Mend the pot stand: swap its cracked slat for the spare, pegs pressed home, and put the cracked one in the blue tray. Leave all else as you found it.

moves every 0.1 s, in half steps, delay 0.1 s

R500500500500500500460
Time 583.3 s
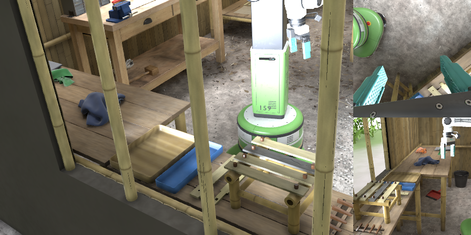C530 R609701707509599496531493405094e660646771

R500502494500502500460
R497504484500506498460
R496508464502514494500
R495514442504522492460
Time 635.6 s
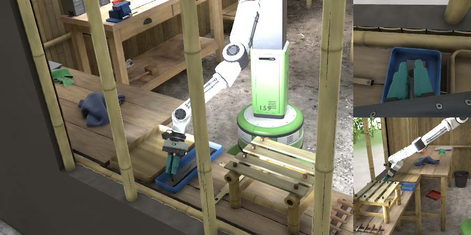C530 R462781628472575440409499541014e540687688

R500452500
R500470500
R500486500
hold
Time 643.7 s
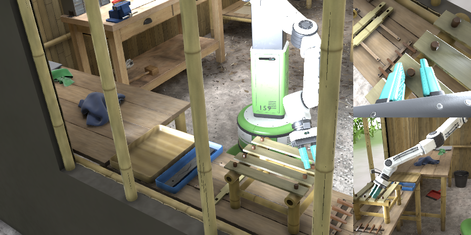C530 R591749575512574434402500482029e607668684

R502470506
R499454514500500500530e534464506
R498440530
R495432544
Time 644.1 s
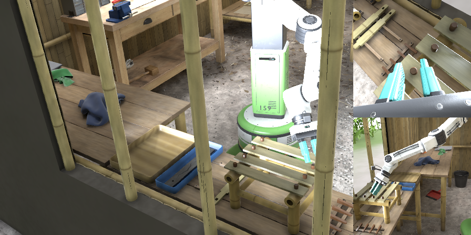C530 R591743577512574434402500481030e611664684

R493434552
R493444552
R494460540
R497474524
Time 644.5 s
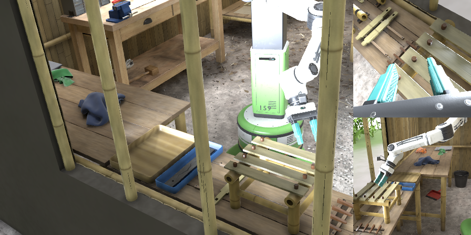C530 R590730588513574434402500481057e623655690

R499488510
R500496504
hold
hold
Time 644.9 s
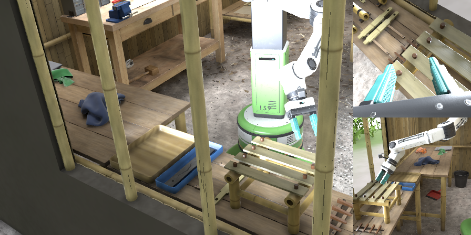C530 R589727590513574434402500481060e626652691

hold
hold
hold
hold
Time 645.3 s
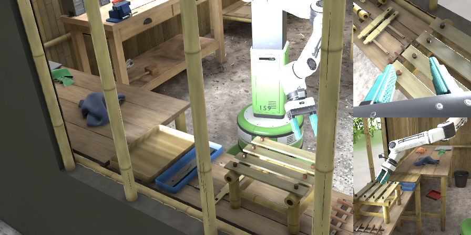C530 R589728590513574434402500481060e626652691

hold
hold
hold
hold
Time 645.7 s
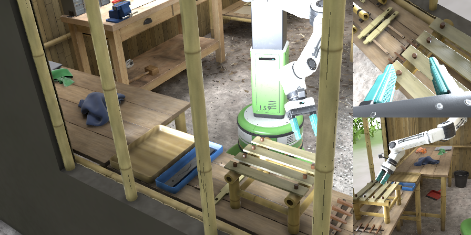C530 R589728590513574434402500481060e626652691

done
